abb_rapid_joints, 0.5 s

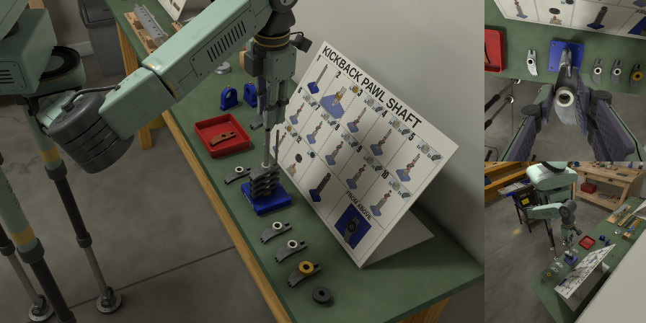R joints 69 112 -65 95 -64 111 8, 659 -129 242, 0 0 -100, 46 -89 0, 27. Torso joints 618. Base. Camera 545 -843 761, 7 74 -67, 100 -9 0
MoveAbsJ [69.4,111.9,-64.8,95.2,-64.2,110.8,8.3], vmax, fine, tool0;
g_MoveTo 26.9;
Set_torso [618.0];
Set_base [0.0,0.0,0.0];

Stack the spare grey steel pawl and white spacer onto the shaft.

MoveAbsJ [69.7,110.8,-65.6,96.7,-65.0,109.9,8.2], vmax, fine, tool0;
g_MoveTo 25.1;
Set_base [0.0,-0.2,0.0];
